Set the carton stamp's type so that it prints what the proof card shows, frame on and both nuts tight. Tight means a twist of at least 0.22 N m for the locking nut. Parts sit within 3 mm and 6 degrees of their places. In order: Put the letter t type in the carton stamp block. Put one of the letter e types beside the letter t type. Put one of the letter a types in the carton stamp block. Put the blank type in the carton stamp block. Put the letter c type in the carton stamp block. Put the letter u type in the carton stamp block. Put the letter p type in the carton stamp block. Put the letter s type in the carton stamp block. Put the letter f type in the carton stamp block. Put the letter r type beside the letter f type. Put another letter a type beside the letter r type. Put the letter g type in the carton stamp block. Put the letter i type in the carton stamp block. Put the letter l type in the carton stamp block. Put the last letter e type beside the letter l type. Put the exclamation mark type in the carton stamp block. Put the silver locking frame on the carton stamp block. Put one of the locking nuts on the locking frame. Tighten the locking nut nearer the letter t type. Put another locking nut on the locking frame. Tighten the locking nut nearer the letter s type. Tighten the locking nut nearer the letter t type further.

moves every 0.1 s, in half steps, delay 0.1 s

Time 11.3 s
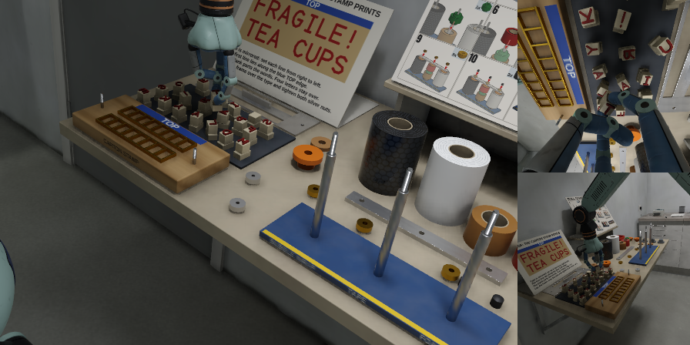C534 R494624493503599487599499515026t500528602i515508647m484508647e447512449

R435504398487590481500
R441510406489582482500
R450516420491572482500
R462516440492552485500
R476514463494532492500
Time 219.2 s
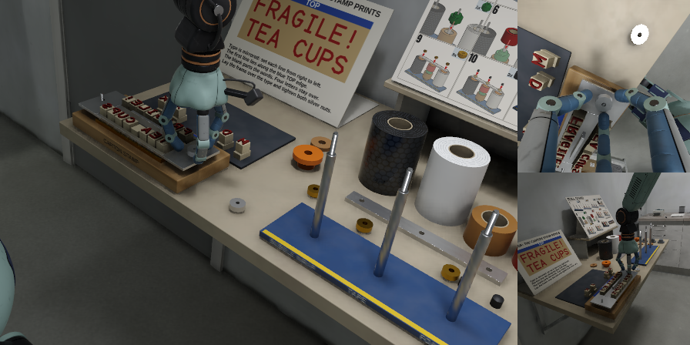C534 R490631459500600500430500429039t500472647i524513646m476514647e443501431

R500494500
R501490498500494500500
R503486499500486500500
R506482495500474500500
R508480494500460500500
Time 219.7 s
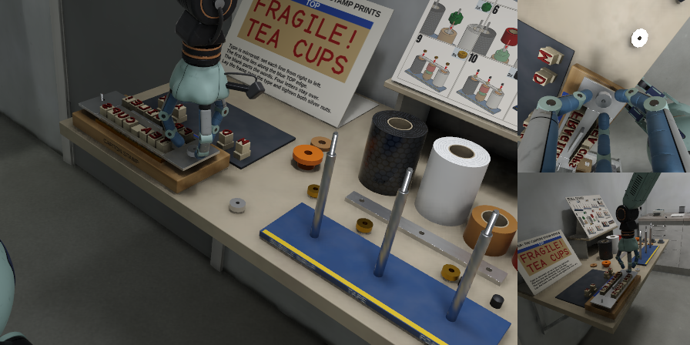C534 R491628458500600500435500424039t500472647i524513646m476514647e441500430

R509484490500444500500
R512492487500430500500
R515498486500414500500
R517500484500400500500
R520502483498392499500
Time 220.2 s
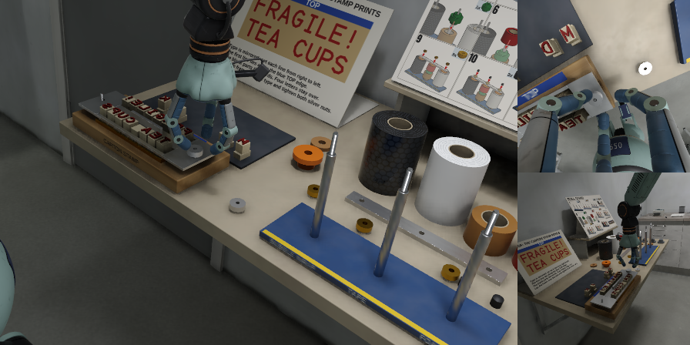C534 R494625455499600500494500400039t500472647i524513646m476514647e441500428

R520500481500386500500
R520500481500386500500
R521500479500384500500
R520500481500384500500
R520500481500382500500
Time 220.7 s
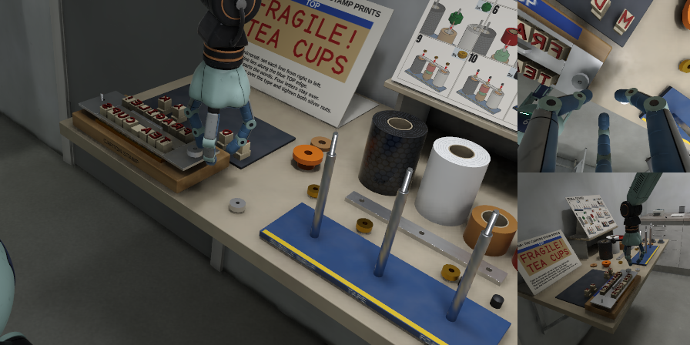C534 R499625450499600499584500446039t500472647i524513646m476514647e443501427

R520500481500384500500
R521500479500386500500
R520502481500384500500
R520504481500384500500
R519512481500388500500
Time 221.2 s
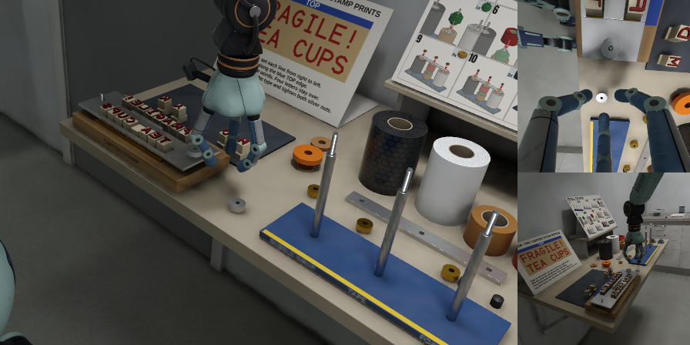C534 R505625445499600499587501550039t500472647i524513646m476514647e446502426

R518522483501396498500
R517528486501408498500
R514532488500420500500
R510534488498438499500
R507532492498452499500
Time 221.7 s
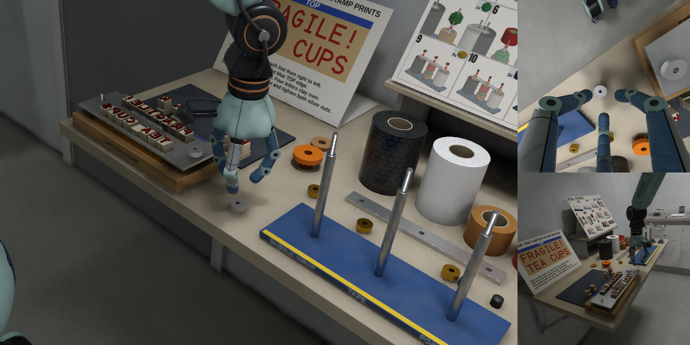C534 R509632441499600499519501598039t500472647i524513646m476514647e452505426

R506526495500466500500
R503516497500480500500
R501508498
R500502500501498498500
R500500500
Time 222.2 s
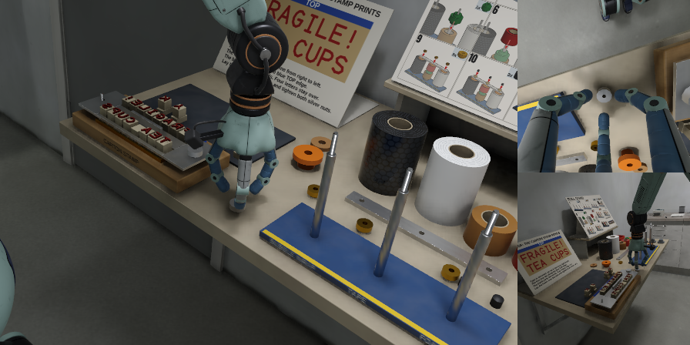C534 R510637439500600499497501600039t500472647i524513646m476514647e456508427

R500500500500500500500
Rt500501500m501499500
R500502500500502500500t500506498i494497498m507496498
R498506499500506500500t500501500i499500500m501499500
R499512497500506500500t500507498i492496497m508495497
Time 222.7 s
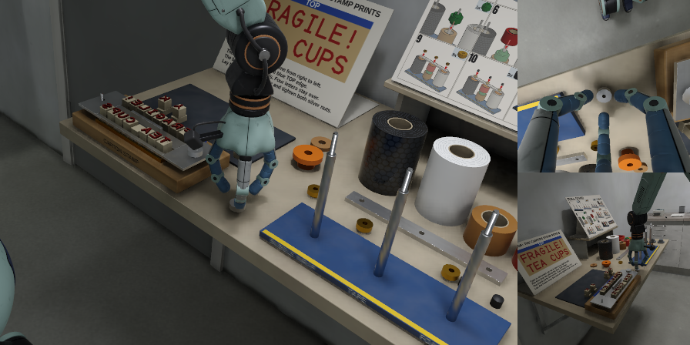C534 R510637439500600499498501600033t500475646i521512646m479512646e456508427

R500516500500504500500t500499501i501501501m498501501
R500518500
R500516500500502500500
R500512500
R500508500
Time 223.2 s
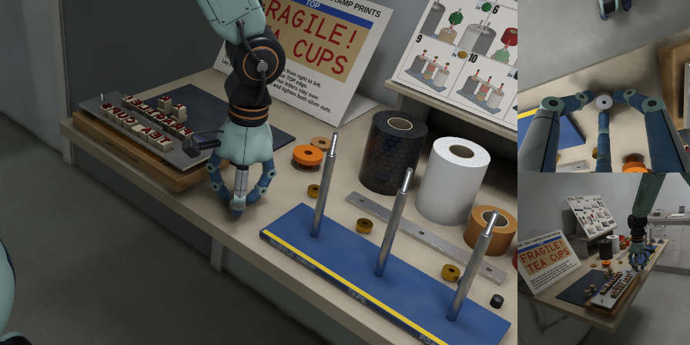C534 R510642439500600499501501600033t500475647i521512646m479512647e459509428

R500504500
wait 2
Rt500505500i496498500m505497500
hold
Rt500505500
Rt500503499i497498499m503498499
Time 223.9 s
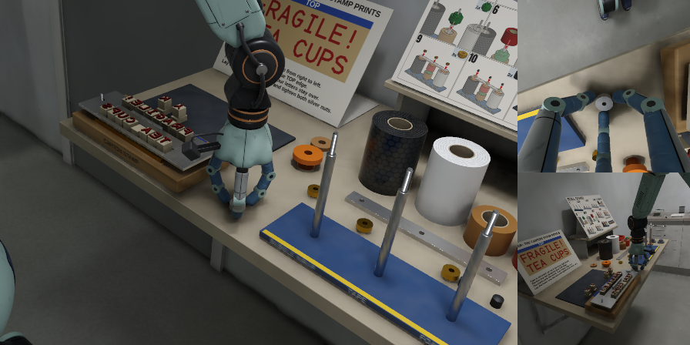C534 R510642439500600499501501600028t500478647i519511646m481511647e459510428

Rt500509496i489493495m511493494
Rt500511495i486492493m514492492
R500496500t500508497i490494495m511494495
R500490500t500509497i489494495m511494495
R495478503500496500500t500509496
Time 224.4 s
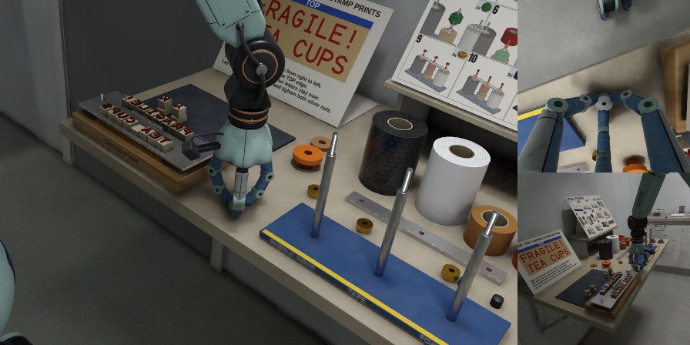C534 R510642439500600499501501600021t500482646i517510646m484509645e459510428

R488464511500488500500i488493494
R474452523500476500500t500508496i489494495
R459448538500460500500
R439446554499440502500i490494495m510495495
R422446568499422502500i489493495m511494495
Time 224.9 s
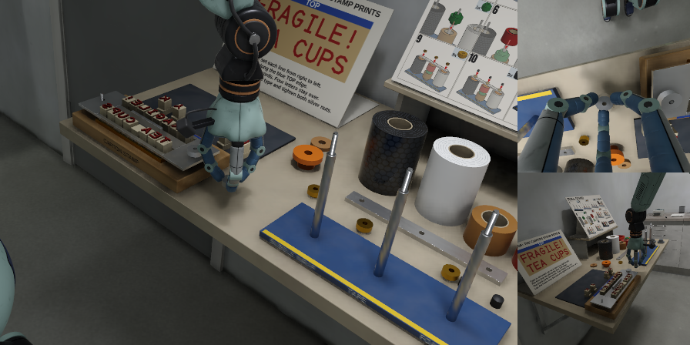C534 R505632444500600499483501599021t500482646i517510646m484509646e450504427

R409454579500410500500t500509496i488493494
R403464585502400501500t500510496i487492493m513493494
R399478588501394503500m512493494
R399490588499394502500t500509496
R401498589501394503500i488493494m511494494
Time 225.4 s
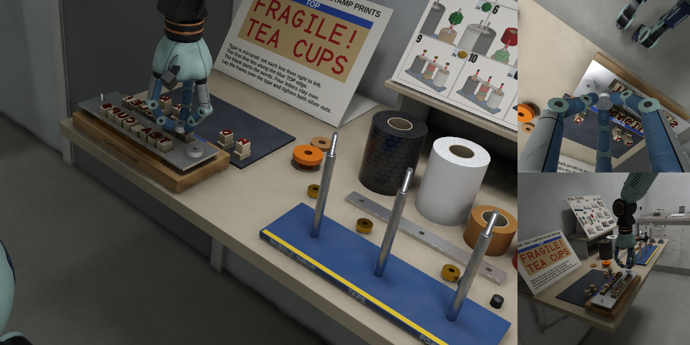C534 R481621465501600499415501552020t500482646i517510646m485509646e433497428

R402500587501394503500t500508496i489494494m510494495
R403504585501396503500i489494495
R403506583501398503500t500507497m509495496
R414512574501412503500m510495495
R431518560501428503500t500509496i488493494m511495495
